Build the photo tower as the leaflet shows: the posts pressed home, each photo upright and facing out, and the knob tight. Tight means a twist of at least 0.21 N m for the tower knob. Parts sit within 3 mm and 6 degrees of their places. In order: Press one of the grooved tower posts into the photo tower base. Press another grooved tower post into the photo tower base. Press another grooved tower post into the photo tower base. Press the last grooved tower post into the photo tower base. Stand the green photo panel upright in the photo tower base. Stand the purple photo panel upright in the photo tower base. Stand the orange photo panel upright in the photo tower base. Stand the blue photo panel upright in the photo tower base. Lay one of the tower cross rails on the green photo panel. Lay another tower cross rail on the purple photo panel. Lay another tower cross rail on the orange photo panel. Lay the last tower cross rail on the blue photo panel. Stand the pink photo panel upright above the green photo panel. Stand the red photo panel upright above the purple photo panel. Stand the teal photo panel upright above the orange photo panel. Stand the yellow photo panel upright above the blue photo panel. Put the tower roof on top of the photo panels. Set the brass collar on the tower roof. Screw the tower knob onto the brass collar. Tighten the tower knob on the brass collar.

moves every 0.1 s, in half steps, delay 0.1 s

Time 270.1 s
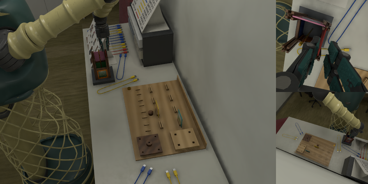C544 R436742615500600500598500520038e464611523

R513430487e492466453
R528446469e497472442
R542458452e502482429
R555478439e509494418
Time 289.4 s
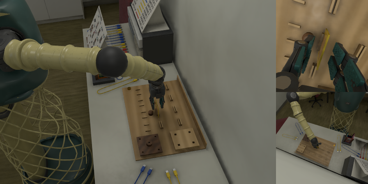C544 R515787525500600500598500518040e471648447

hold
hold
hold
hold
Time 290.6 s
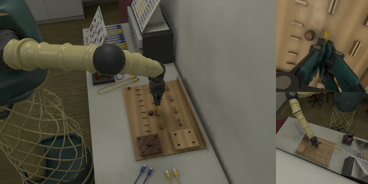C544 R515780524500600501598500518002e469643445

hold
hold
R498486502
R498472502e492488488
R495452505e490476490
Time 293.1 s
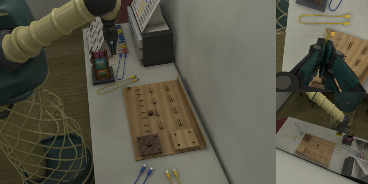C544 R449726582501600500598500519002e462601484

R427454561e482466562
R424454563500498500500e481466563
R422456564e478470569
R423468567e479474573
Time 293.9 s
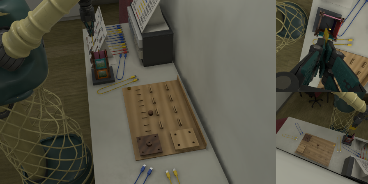C544 R418715608501600499598499520002e453591517

R484564515e510528547
R493574505e515536542
R498578502e511534543
R500562500e507528532
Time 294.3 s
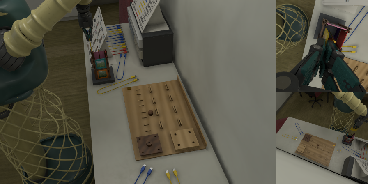C544 R414730611500600499598500520002e455598528

R498538500
R498514500
hold
R500500500
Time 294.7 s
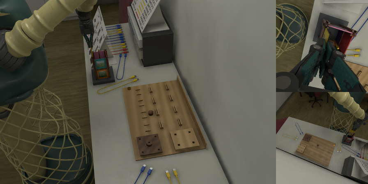C544 R414737611501600499598500520002e456600530

hold
hold
hold
R498508500
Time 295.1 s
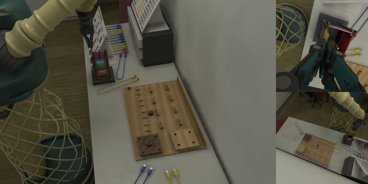C544 R414737611501600499598500520002e456600531

R498516500
R500518500502498502500
R500516500
R500516500
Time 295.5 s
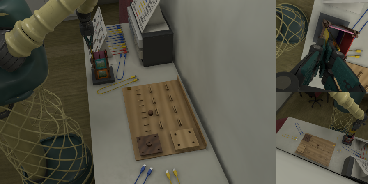C544 R414740611500600500598500520002e456602532

R498514500
hold
hold
hold
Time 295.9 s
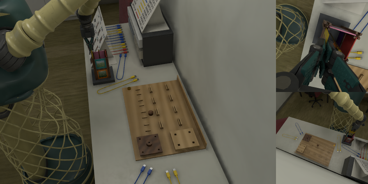C544 R414742611500600500598500520002e456603533

R498510500500500500500
R498520502e506516512
R500534502e508524518
R500546502e506528526
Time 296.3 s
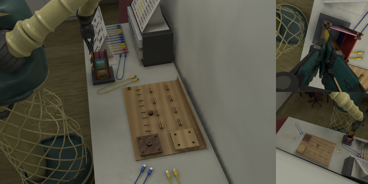C544 R414745611500600500598500520002e457604534

R500552502e505530530
R498548502e504530528
R498538502
R500528498
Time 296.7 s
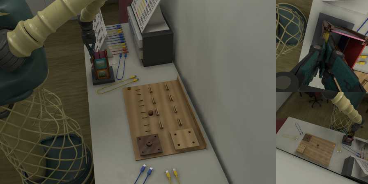C544 R414755611500600500598500520002e458611540

R498520498
R498514500
hold
hold
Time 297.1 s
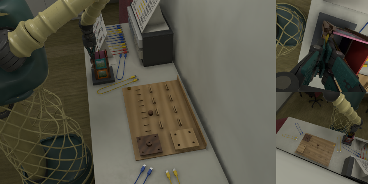C544 R414760611500600500598500520002e458613543

R498500500
hold
R498500500500500500514
R498500500500500500512
hold
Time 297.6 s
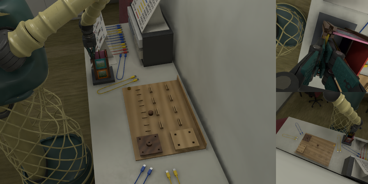C544 R414760611500600500598500520019e458613543

hold
R500498500
R500488502
R500472502e500486484
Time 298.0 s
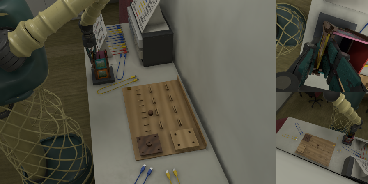C544 R414759611500600500598500520018e458613543

R500444498e497470469
R499420496500500500532e494454455
R499408494e492450447
R502408492e490452444
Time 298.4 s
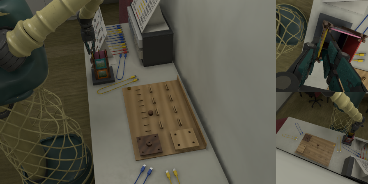C544 R414744611500600501598500520030e457604534

R509420486e493458441
R518438473e499468434
R531456454e505478423
R539470435e510488410
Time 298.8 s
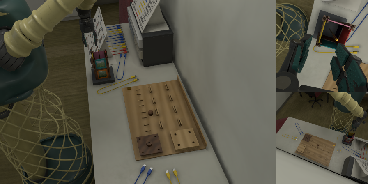C544 R418729605500600501598500520050e456596519

R547496420e513498409
R553520414e516508413
R555528412e516514413
R553530412498502500500e512516410
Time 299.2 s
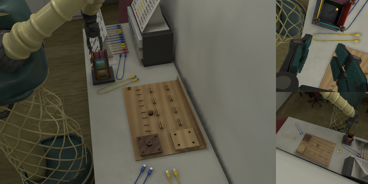C544 R429731586500600501598500520050e460597498

R553528410e508518410
R555526410e505516407
R555522412e499516407
R555522414e495518406
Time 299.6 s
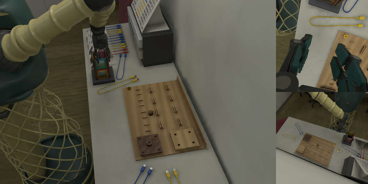C544 R440737569500600501598500519050e461600482

R555522412e491520406
R555524410e488520407
R553524410e484522408
R552526409e482524410
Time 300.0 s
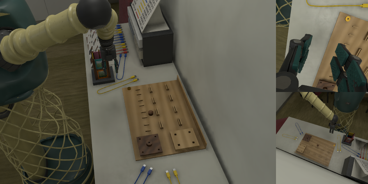C544 R452742549499600501598500519050e460605461

R551526411e479524413
R551526411498502500500e475524420
R552524409e470526417
R550522407e466526416
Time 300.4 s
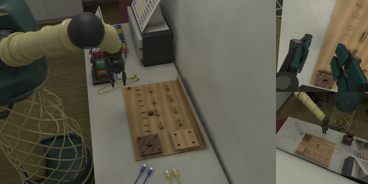C544 R463748530499600500598501519050e455611441

R551522411e467526427
R554522416e470526436
R558524419e471528440
R558524419e473528447
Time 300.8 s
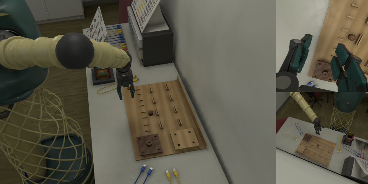C544 R476754508499600501598501519050e446620420

R558524415e472528451
R557526411e470530450
R556526408e470532452
R555524410e473532457
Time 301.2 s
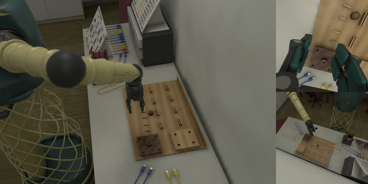C544 R489760488499600500598501519050e440627408

R551524411498502498500
R546528414
R538536433e492528482
R527544453e504530493
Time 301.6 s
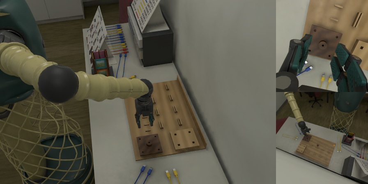C544 R499767470499600500598501518050e436633401

R517554471
R506560483500500500500
R501550494
R500534500
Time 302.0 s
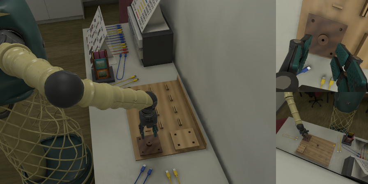C544 R501779466499600500598501518050e440638403

R500516502
hold
hold
hold
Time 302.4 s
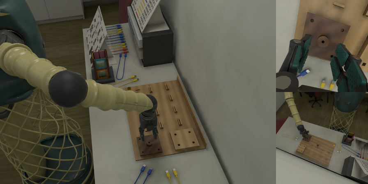C544 R501781466499600500598501518050e441639404

hold
R500508500e500508498
R502522500e511514507
R503544503498500500500e523518517
R507558504
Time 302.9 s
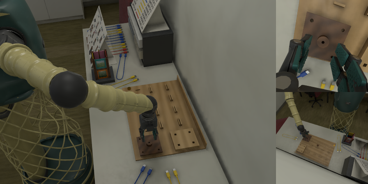C544 R502783465499600500598501518050e442641405

R505556503
R504544501
R500530498
R498520500
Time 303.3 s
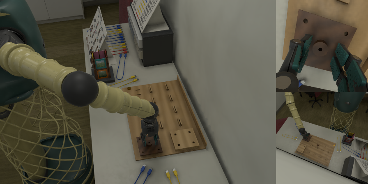C544 R503796466499600499598501518050e449646411

R500510502
hold
hold
hold
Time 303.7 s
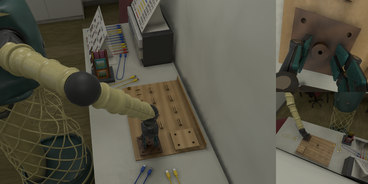C544 R503798466500600500598501518050e450647412

R494496501
R491496502500502498460
R494498501500502500460
R496498501500500500460
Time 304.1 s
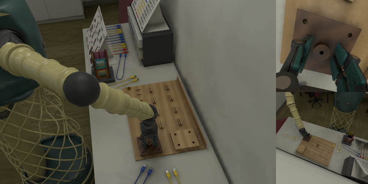C544 R502798466500600500599500517027e449646411

R500498502500500500472
R500498502500500500500e497504495
R500492502
R498486500
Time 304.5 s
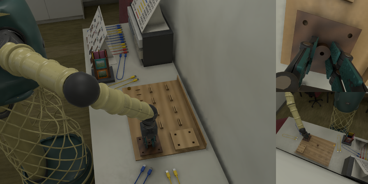C544 R502797466500600500599500517026e449647411

R498476500
R500468502
R499468504
R499478504
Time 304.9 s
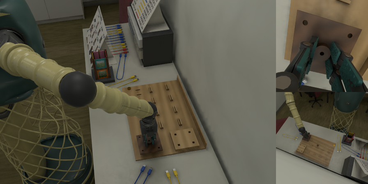C544 R502792466500600500599500517026e446643409

R499488504
hold
hold
hold
R498486502e492498492
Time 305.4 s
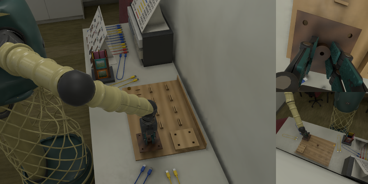C544 R502790466500600500599500517026e446643409

R497470503e485492486
R493450511e481480485
R484440523e482472490
R474444543e490468500
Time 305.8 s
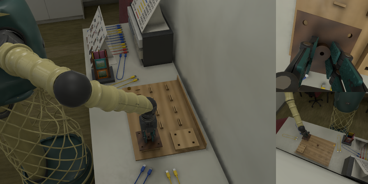C544 R501783468500600500599500517026e442639405

R466454560e501470513
R460458577e513468525
R456458586e519466535
R457458591e524466540
